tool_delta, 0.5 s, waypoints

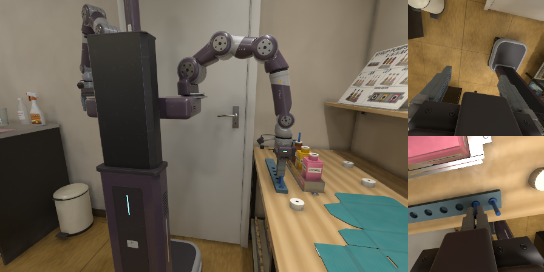R 316 331 729, 0 100 0, -19 0 -98, 8. L -643 94 1104, 0 100 0, 98 0 -19, 94. Base. Camera 394, 0 23 97, 100 1 0

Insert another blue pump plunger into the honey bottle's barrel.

R500500485500500500492 L500500500500500500500 B500500500
